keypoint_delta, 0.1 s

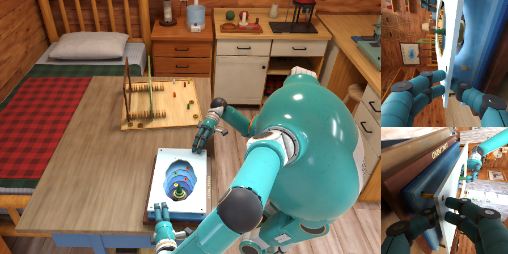R 29 853 923, -40 32 -86, -6 -94 -32, 0, tips 0 -10 145, 12 8 146, -12 6 145. L -93 850 643, -18 16 97, 2 99 -15, 2, tips 0 13 145, 12 -6 146, -12 -6 145. Base. Camera 1765, 0 62 78, 100 0 0

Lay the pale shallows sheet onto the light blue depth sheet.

R499500499501500500501501500t500525485i500482492m500485493 L500499496500504499500496501t500502499i500497500m500497500 B500500500
